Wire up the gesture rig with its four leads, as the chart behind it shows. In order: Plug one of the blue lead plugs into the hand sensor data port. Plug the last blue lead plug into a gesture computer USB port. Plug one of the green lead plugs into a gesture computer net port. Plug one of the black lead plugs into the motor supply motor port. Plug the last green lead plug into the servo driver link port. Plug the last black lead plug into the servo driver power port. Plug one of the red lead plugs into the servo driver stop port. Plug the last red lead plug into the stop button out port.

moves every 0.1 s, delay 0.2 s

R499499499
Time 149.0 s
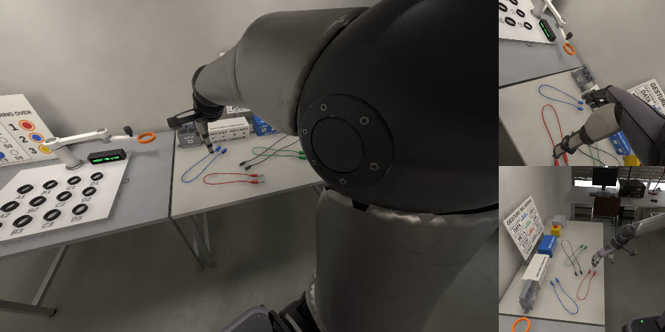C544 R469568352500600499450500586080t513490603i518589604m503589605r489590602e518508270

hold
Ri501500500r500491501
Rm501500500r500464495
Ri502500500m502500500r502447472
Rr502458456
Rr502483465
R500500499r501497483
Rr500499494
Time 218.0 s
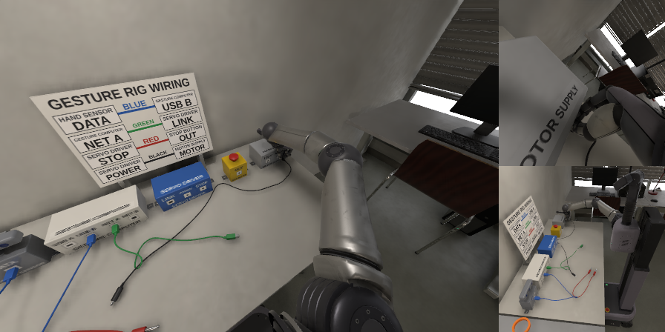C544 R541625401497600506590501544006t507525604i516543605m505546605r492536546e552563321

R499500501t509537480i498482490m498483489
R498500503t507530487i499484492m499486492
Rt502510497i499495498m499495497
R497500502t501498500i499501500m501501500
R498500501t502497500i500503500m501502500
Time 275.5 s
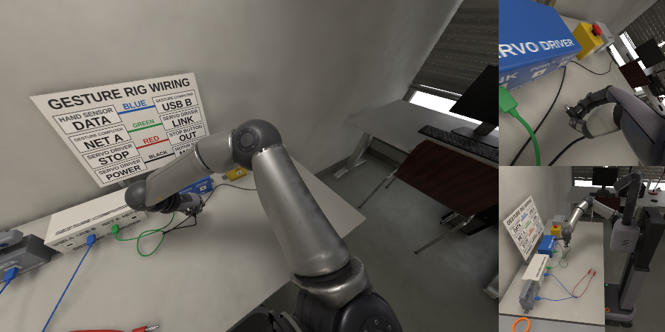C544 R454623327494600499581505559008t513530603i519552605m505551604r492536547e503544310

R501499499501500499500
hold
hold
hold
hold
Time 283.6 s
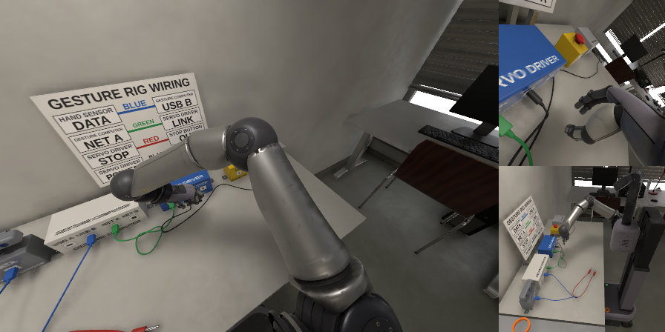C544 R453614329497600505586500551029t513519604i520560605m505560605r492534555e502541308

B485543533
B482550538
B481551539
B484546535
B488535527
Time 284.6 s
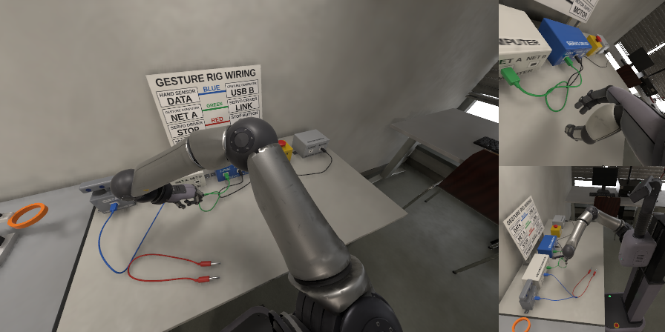C544 R454613329497600505586500551029t513518604i520560605m505560605r492534555e502541308

hold
hold
hold
R502496497497509505500t500499500m500501500
R503492493495518511500t501506499i499497500m500497500
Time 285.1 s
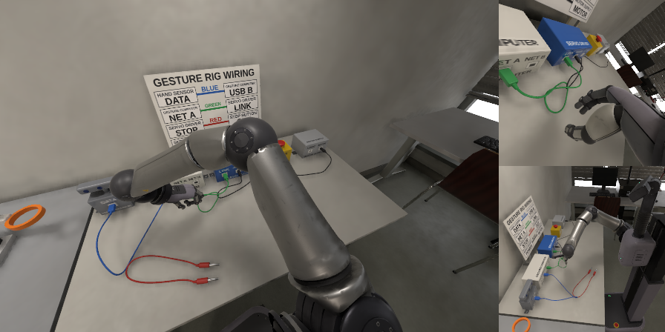C544 R453614329497600505586500551029t513518604i520560605m505560605r492534555e502541308

R506492488494528517500t500501500i500499500m500499500
R508494482494533520500t501509498i499495499m500496499r500500499
R510498477495536521500t500498500i500501500m500500501r500500501
R510500474497538520500t500497501m500501501r500500501
R510503471499539518500
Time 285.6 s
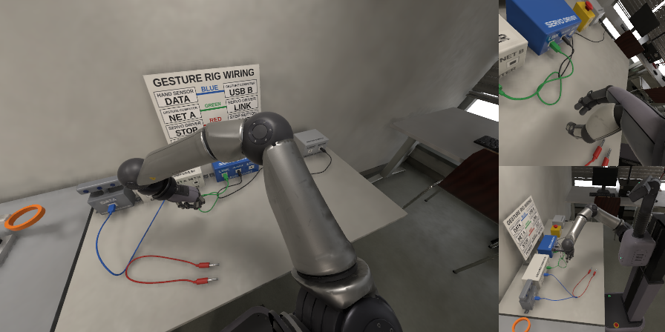C544 R455612324478598502595521521021t513524603i519557605m505558604r492534555e508540310

R509504468501541515500
R508506466502542511500
R507507464502543507500
R507508464500543502500
R507509465497543497500
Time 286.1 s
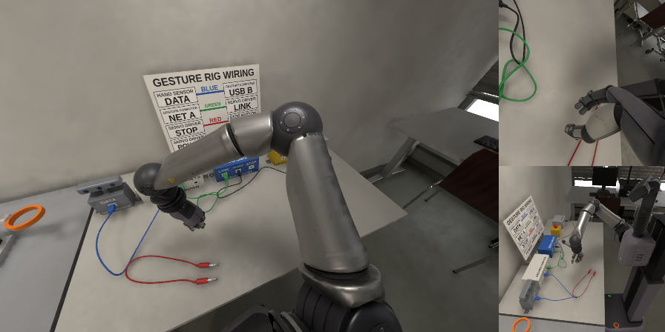C544 R458613312462590521584543468027t513519605i520559605m505559605r492534556e519536312

R506510467493543494500
R506512470490542491500
R505513473486541491500
R505513476483539491500
R505513479480537492500e510528520
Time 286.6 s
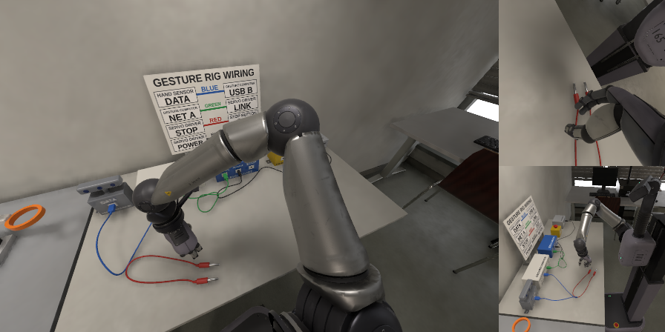C544 R461618299485594532551535422027t513519605i520560605m505559606r492534556e517534310

R505513483480534494500e519537526
R504512488481529496500e524539526
R503511492484523498500e524536521
R501507495490515499500e517525513
R500504497495508500500
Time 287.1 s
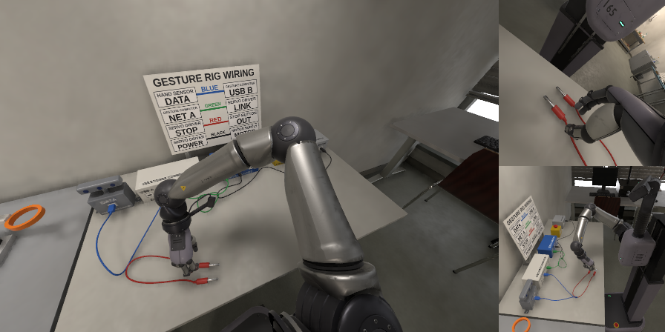C544 R463623290505600507508507401027t513519605i520560605m505559606r492534556e521546317

hold
R500500499
hold
hold
R505509499500498500500
R509519499500496500500
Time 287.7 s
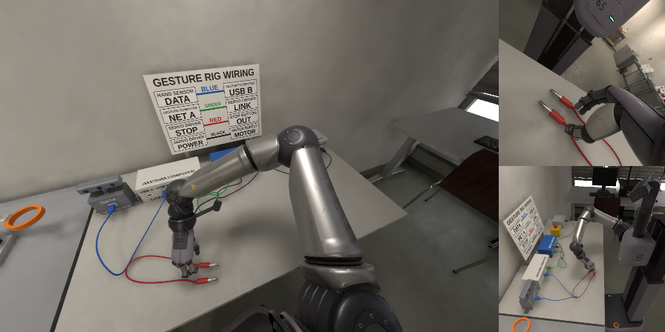C544 R464625290506600500498500400027t513519605i520560605m505559606r492534556e526552321

R510526499500495500500
R507524499
R504518498
R501511498t500505500i500497500m500495500
R500506499i500496500
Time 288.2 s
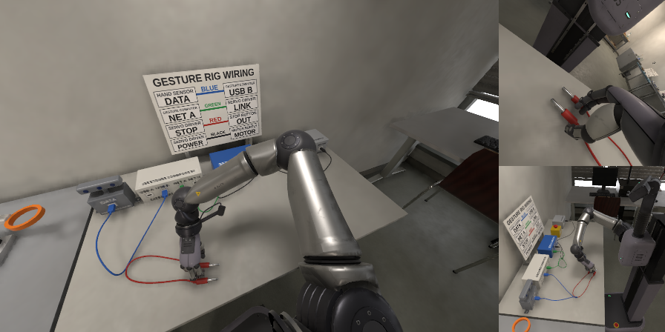C544 R467633290505600500502500400027t513519605i520560605m505559606r492534556e525555322

R500503500i500496500
R500502500t500503499i500499500m500498499
Rt500508498i500497499m500496498r500500498
Rt501514496i499494499m500493498
Rt502519494i499491498m500491497r500500497
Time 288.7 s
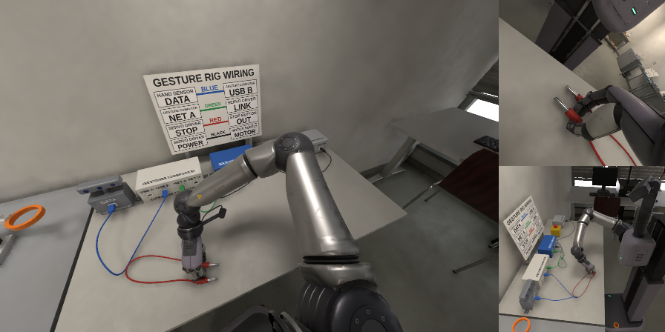C544 R467635290505600500502500400015t513526604i520555605m505553604r492534555e525557322

Rt501515494i499493498
Rt501515494i499491497m499491497r500500498
R499497499t501515494r500500498
R499492499r500500498
R499483499r500500498
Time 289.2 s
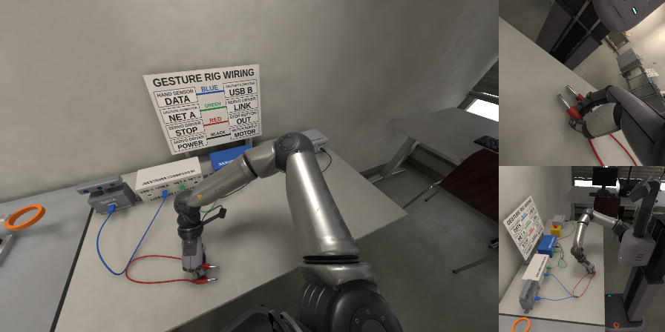C544 R467635290505600500502500400009t514530603i519552605m505551604r492534552e525557322

R499476499
R500471499t501516494m500491496r500501498
R500470500
R500478500
Rr500501498
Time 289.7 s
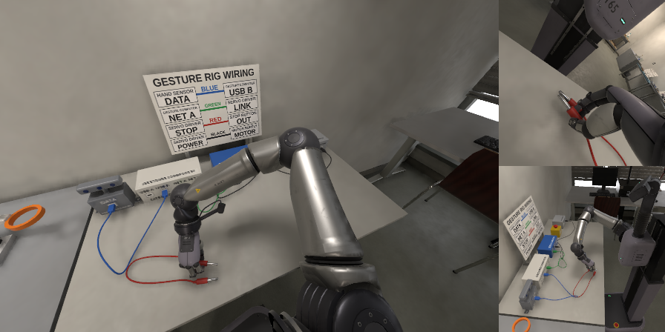C544 R467627289505600500502500400009t514530603i519552605m505551604r492534549e527554321

hold
hold
hold
hold
R504492504506490500500
R510484511511480501500
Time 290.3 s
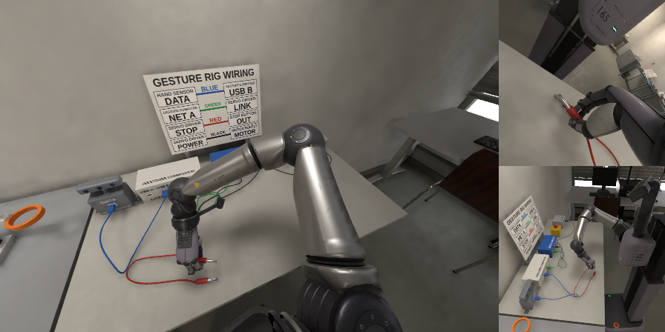C544 R467623290505600500502500400009t514530603i519552605m505551604r492536547e528551321

R518480523517470503500
R525481534519465505500
R532487546518461507500
R537492554516459508500
R540495559512458508500
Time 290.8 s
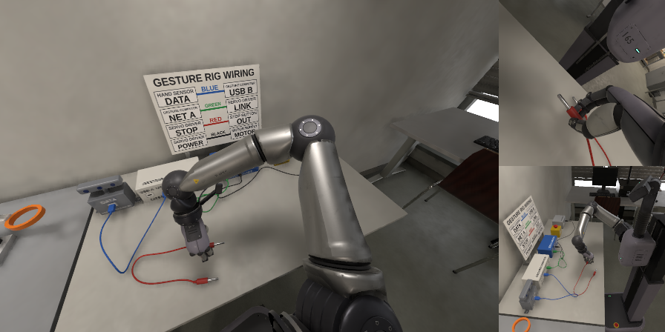C544 R473617299498598520535519408009t514530603i519552605m505551604r492536547e530545318

R541497562508456507500
R541499564504456504500
R541502566501455501500
R541505567499455496500
R540507566498456492500
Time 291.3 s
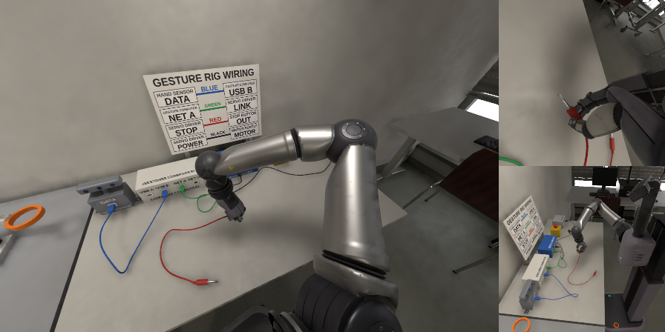C544 R489615324472593523578536448009t514530603i519552605m505551604r492536547e549547317

R537509563498457487500
R532510559499458484500t500516494i499493498r500501500
R527512556500460482500
R523515552502462481500
R517517541504467483500
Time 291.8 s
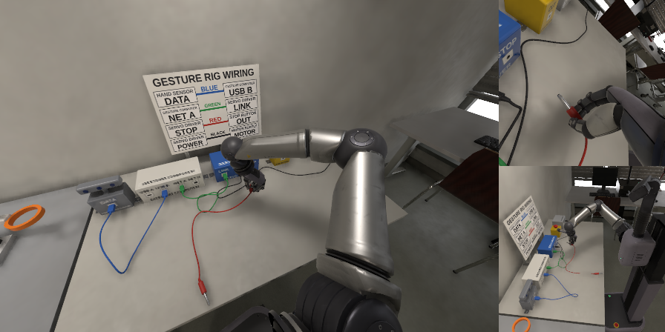C544 R505619350477597503597522504009t513530603i519552605m505551605r492536547e555551317

R511517529505473486500
R505512515504483491500
hold
R500502501501497498500
hold
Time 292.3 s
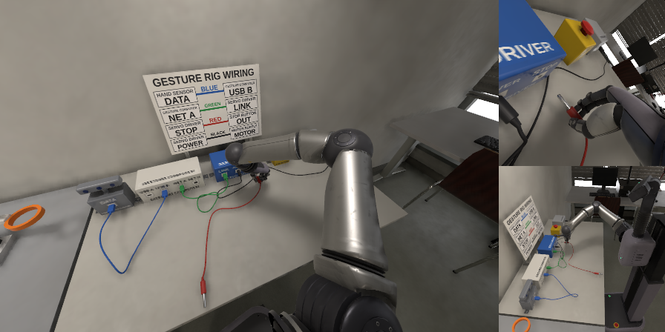C544 R511625365497600502591502542009t513530603i519552605m505551605r492536547e551553319

hold
hold
R498501509499501499500
R496503518
R494504522498502499500
R493502520
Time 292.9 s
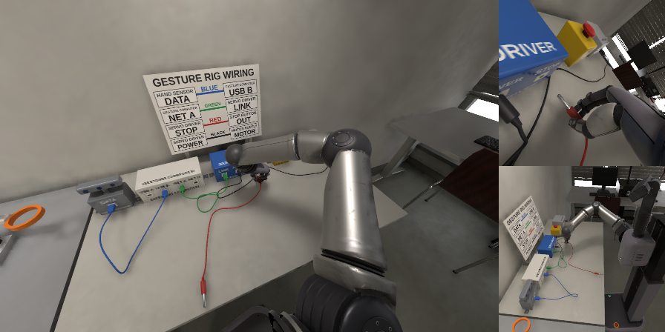C544 R511626366498600502590501544009t513530603i519552605m505551605r492536547e550553319

R494500515
R496499510
R498498506
R499499504
hold
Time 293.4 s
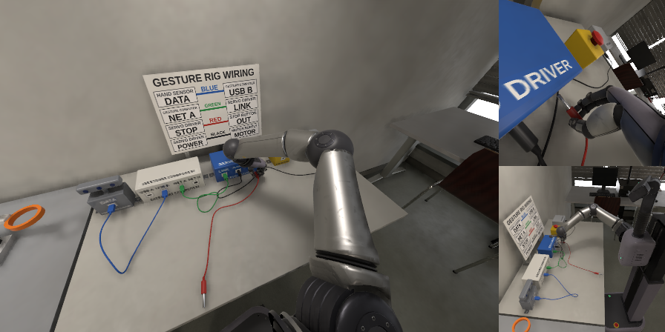C544 R509627373499600500591501542009t513530603i519552605m505551605r492536547e543555321

R500500501
Rt500516494m499490495
R500498500
R498497500
R497496500
